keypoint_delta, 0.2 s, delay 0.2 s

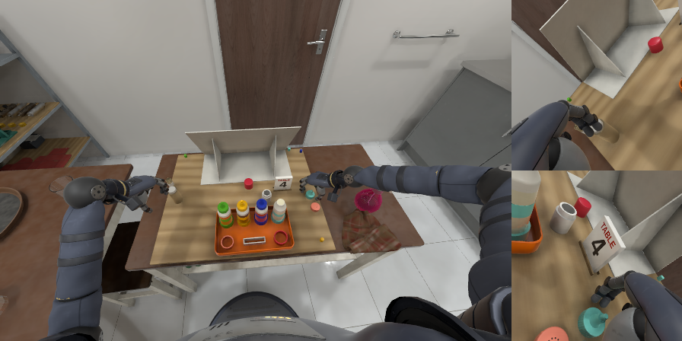R 233 673 427, 0 100 0, -75 0 66, 52, tips 15 15 124, 23 82 126, 6 83 125, -10 40 66, -22 39 59. L -335 550 324, 1 100 0, -31 0 -95, 59, tips 15 -10 124, 24 -84 125, 6 -84 125, -10 -41 67, -22 -39 60. Base. Camera 701, 0 77 64, 100 0 0

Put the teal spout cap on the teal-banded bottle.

R500500500491499508509499492t500504500i500491500m500491500r500500500l500500500 L500500500499500496501500504t500500500i500500500m500500500r500500500l500500500 B500500500
